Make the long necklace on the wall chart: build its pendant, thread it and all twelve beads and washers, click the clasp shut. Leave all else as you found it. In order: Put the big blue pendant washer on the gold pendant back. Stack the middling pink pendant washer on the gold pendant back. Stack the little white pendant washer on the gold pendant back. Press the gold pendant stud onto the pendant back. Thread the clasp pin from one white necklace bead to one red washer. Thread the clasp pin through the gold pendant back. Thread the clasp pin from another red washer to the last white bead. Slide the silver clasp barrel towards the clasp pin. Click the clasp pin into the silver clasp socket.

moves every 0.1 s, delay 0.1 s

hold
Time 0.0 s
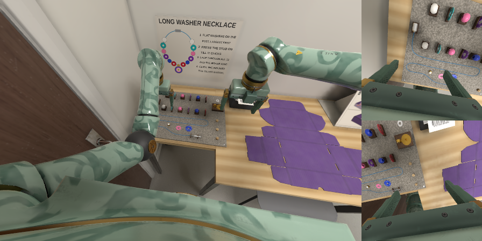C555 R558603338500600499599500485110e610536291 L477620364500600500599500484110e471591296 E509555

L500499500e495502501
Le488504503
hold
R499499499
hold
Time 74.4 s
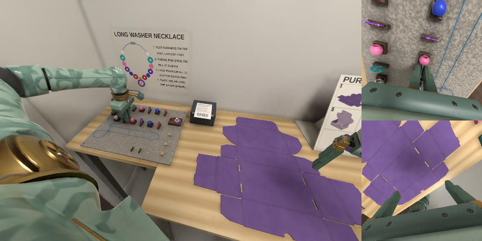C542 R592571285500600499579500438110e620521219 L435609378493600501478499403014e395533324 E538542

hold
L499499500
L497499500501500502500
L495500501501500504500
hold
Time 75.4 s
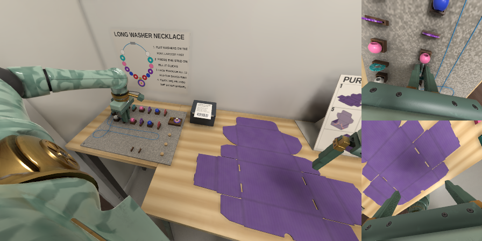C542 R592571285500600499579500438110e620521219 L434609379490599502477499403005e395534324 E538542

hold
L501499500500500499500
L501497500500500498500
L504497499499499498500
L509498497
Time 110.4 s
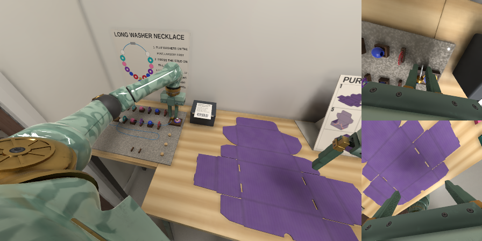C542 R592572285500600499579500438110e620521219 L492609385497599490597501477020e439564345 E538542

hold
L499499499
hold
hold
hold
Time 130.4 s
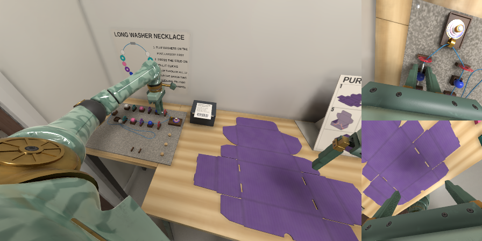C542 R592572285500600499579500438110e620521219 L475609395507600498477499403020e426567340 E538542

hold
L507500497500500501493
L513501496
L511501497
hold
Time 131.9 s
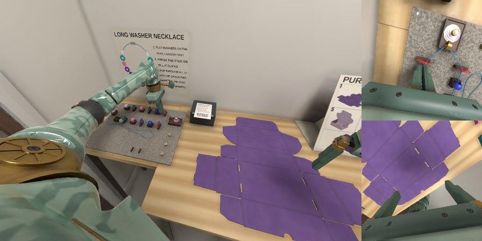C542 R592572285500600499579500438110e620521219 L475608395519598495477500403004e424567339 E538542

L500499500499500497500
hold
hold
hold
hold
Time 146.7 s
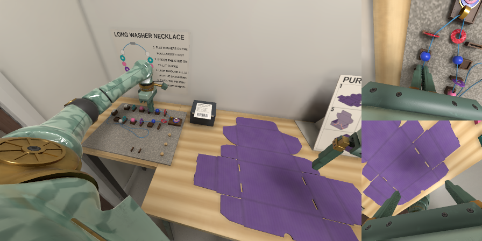C542 R592572285500600499579500438110e620521219 L462609398501600499477499403005e421565339 E538542

hold
hold
hold
hold
hold
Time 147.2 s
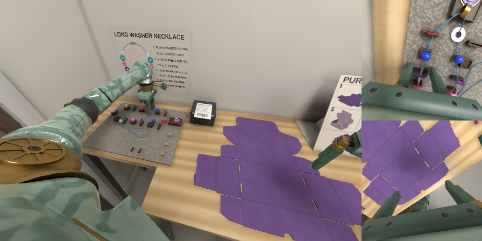C542 R592572285500600499579500438110e620521219 L462609398501600499477499403042e421565339 E538542

hold
hold
hold
hold
hold
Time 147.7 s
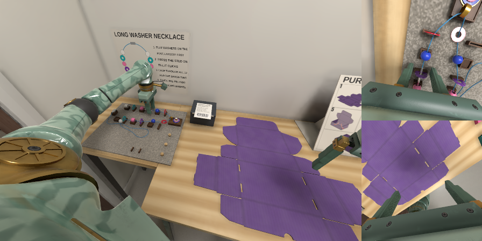C542 R592572285500600499579500438110e620521219 L462609398501600499477499403042e421565339 E538542

hold
hold
hold
hold
hold
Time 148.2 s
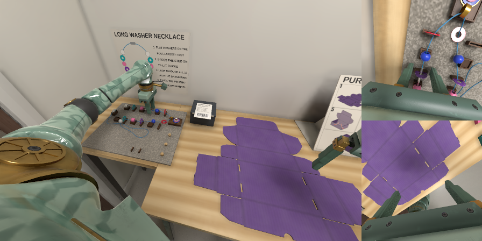C542 R592572285500600499579500438110e620521219 L462609398501600499477499403042e421565339 E538542

hold
L489499502499500494500
L479499505498500490500
L483500504499500493500
L493500501
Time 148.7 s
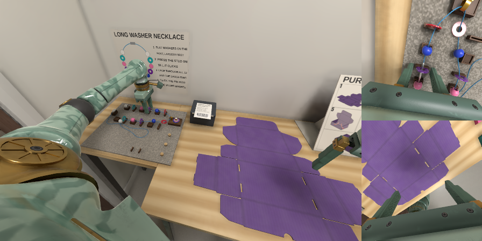C542 R592571285500600499579500438110e620521219 L456609400509600497477499403042e417564337 E538542

hold
hold
L500499499500500500460
hold
hold
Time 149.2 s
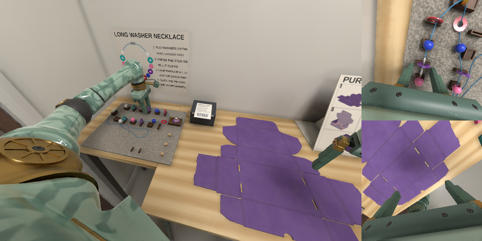C542 R592572285500600499579500438110e620521219 L456609400510599497477500403040e417564337 E538542

hold
hold
hold
L499498500500500502500
L497497500501500504500
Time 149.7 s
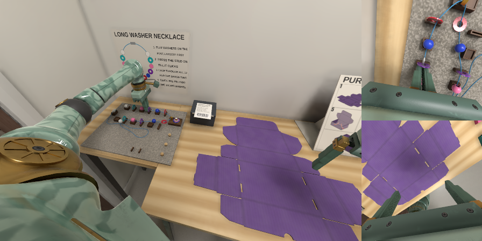C542 R592572285500600499579500438110e620521219 L456609400510599497477500403004e417564337 E538542

L493498501501500504500
L489499502
L491500502500500502500
L496500501501500504510
L500500500501500503509
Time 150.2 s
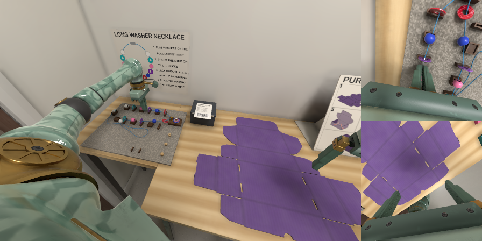C542 R592571285500600499579500438110e620521219 L452609400504600498477499403004e417563338 E538542

hold
hold
hold
hold
hold
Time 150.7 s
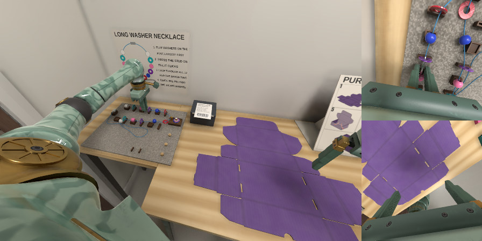C542 R592572285500600499579500438110e620521219 L452609401502600499477500403013e417563338 E538542

hold
hold
L506500498499500496500
L512500496498500492500
L509500497499500494500
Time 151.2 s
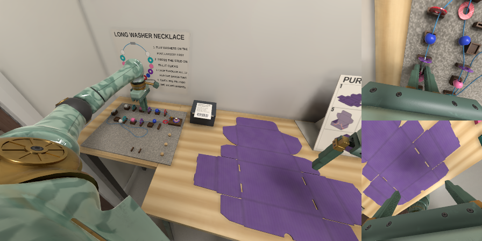C542 R592572285500600499579500438110e620521219 L454609400506600498477499403013e417563337 E538542

L503500499
hold
hold
L500499499500500500487
hold
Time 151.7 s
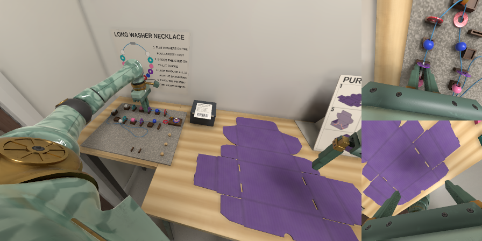C542 R592572285500600499579500438110e620521219 L456609400510599497477500403013e417564337 E538542

hold
hold
L499500500
L496498501500500499500
L493497501499500498500
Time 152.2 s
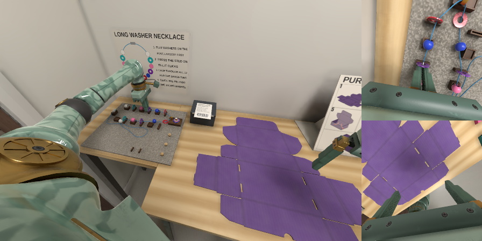C542 R592572285500600499579500438110e620521219 L456609400510599497477500403004e417563337 E538542

L493499501500500500500
L497500500501500503510
L500500500501500503509
L500500500
hold
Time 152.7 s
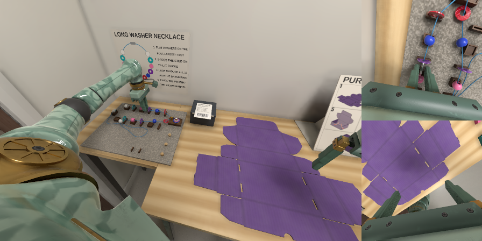C542 R592572285500600499579500438110e620521219 L454609400508600498477500403013e416563337 E538542

hold
hold
hold
hold
L505500498500500501500
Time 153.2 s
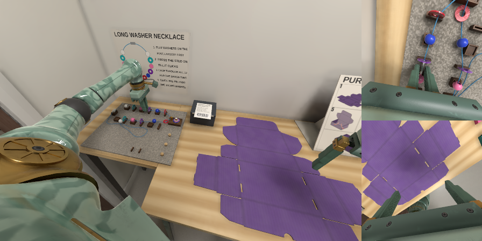C542 R592572285500600499579500438110e620521219 L454609400508600498477500403013e416563337 E538542

L509500497
L507500498500500501500
hold
hold
L500500499
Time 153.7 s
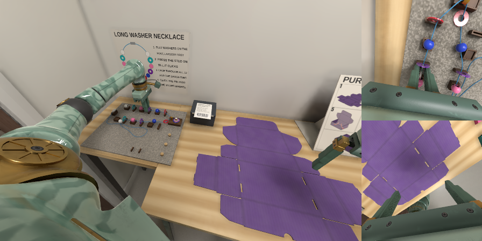C542 R592572285500600499579500438110e620521219 L456609400507600498477499403013e418564338 E538542

L500500499500500500487
hold
hold
hold
L497499501500500499500
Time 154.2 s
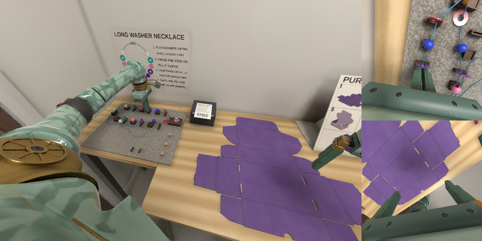C542 R592572285500600499579500438110e620521219 L456609399507600498477499403005e418564338 E538542

L490497502500500497500
L488497502
L492499501500500500500
L497501500500500502516
L500500500
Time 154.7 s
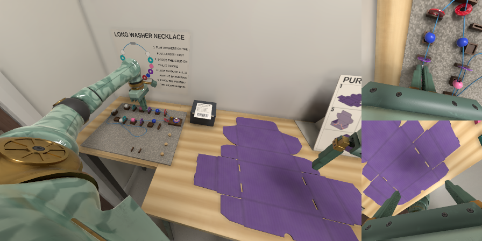C542 R592571285500600499579500438110e620521219 L453609400509600497477500403005e416563337 E538542

hold
hold
hold
hold
L507500498500500501493
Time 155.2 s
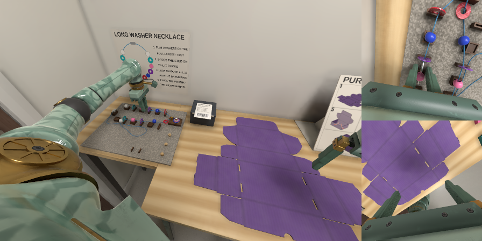C542 R592572285500600499579500438110e620521219 L453609400508600498477499403020e416563337 E538542

L512501497
L510501498501500501500
L504501499
hold
hold
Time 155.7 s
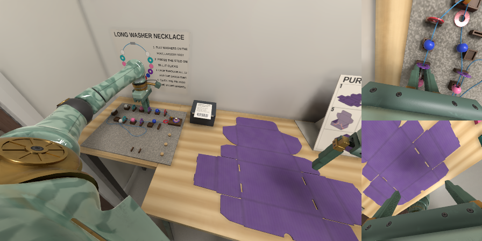C542 R592572285500600499579500438110e620521219 L456609400506600498477500403013e418564338 E538542

L500500499500500500487
hold
L499499500
L499499500
L499499500500500498500
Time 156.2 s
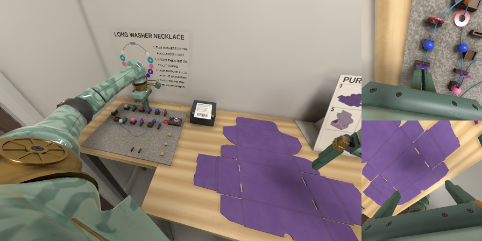C542 R592572285500600499579500438110e620521219 L456609400506600498477500403005e418564338 E538542

L493497501498500493500
L487494502497500488500
L490495502498500489500
L496498501499500493527
L499500500499500497500
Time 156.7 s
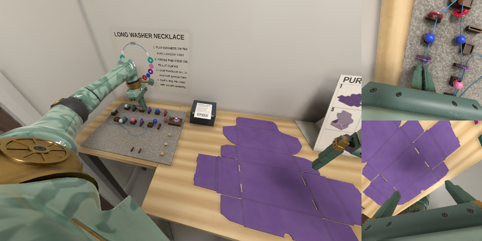C542 R592571285500600499579500438110e620521219 L453608400521598495477500403009e415563336 E538542

L500500499
hold
hold
hold
hold
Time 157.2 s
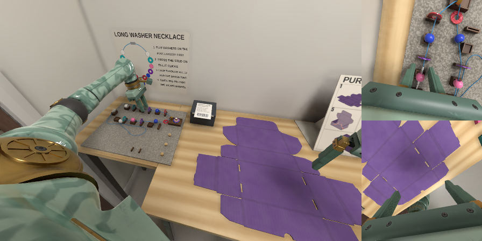C542 R592572285500600499579500438110e620521219 L453608400522597494477499403032e415563336 E538542

hold
hold
hold
hold
hold
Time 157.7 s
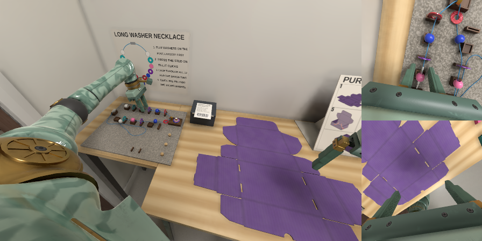C542 R592572285500600499579500438110e620521219 L453608400522597494477499403032e415563336 E538542

hold
hold
hold
hold
hold
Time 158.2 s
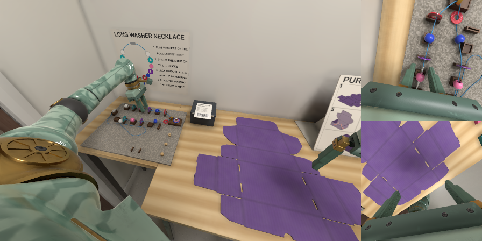C542 R592572285500600499579500438110e620521219 L453608400522597494477499403032e415563336 E538542

hold
L489500502502500506500
L478501505503500512500
L477501505503500513500
L481500504503500511500
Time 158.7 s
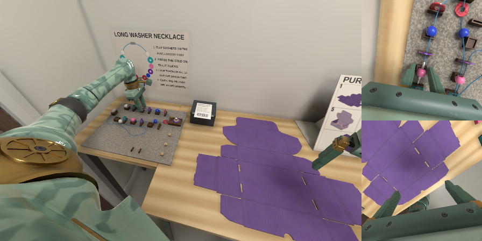C542 R592572285500600499579500438110e620521219 L447609402511599497477500403032e414562336 E538542

L489500502502500507500
hold
hold
hold
L500499500500500500469
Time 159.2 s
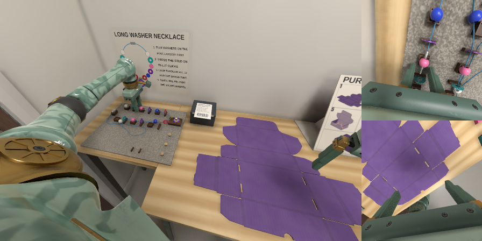C542 R592572285500600499579500438110e620521219 L443609403503600499477500403032e414561336 E538542

hold
hold
hold
L500500499
hold
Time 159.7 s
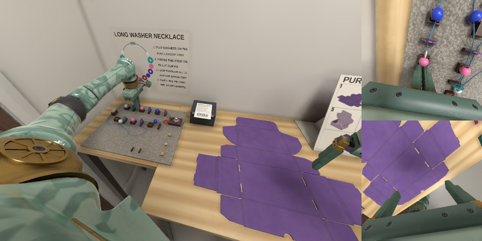C542 R592572285500600499579500438110e620521219 L443609403503600499477500403005e414561336 E538542

hold
L492499501499500497500
L486499503499500494500
L489500503499500494500
L496501501499500496510
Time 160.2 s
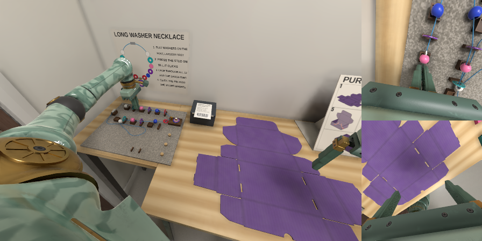C542 R592572285500600499579500438110e620521219 L440609404509600498477500403005e413561336 E538542

L500500500500500498509
L500500500500500500500
hold
hold
hold
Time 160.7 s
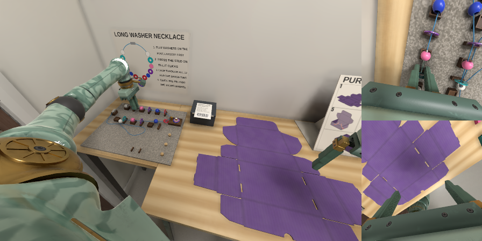C542 R592572285500600499579500438110e620521219 L439609404511599497477500403013e413561336 E538542

L506500497500500499500
L511500496500500498500
L508500497499500498500
hold
hold
